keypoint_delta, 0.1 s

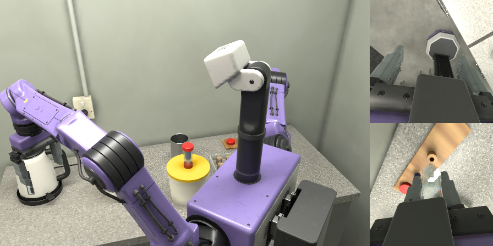R 356 832 1477, 0 100 0, 86 0 -51, 35. L -391 560 727, 0 100 0, 55 0 83, 94. Base. Camera 977, -1 50 86, 100 2 0

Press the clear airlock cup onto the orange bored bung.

R486469494509500494492500505 L500500499 B500500500
